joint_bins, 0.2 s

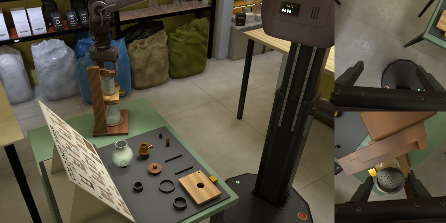R joints 57 72 -69 41 -76 1 30, 388 -676 262, 0 0 -100, 47 -88 0, 72. L joints -55 23 -14 144 18 -67 8, 255 198 255, 34 -1 -94, 0 -100 1, 110. Torso joints 898. Base. Camera 1144 289 866, -64 -53 -56, -63 77 0

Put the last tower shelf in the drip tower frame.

129 128 128 129 127 127 129 168 128 128 128 128 128 128 128 255 128 128 128 128
